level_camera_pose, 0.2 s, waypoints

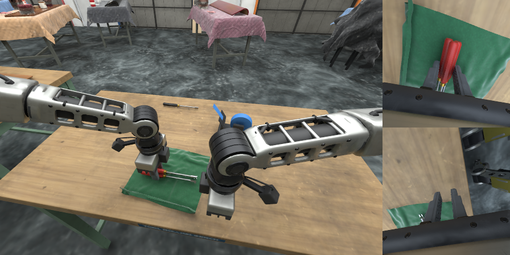R 63 414 165, 0 100 0, -21 0 -98, 20. L -108 453 284, 0 100 0, 19 0 98, 27. Base. Camera 1325, 0 68 73, 100 0 0
R516603291500600500479500402020 L473613321500600500519500598027 B500500500

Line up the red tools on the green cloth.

R516603291500600500480500402020 L474613323500600500521500598010
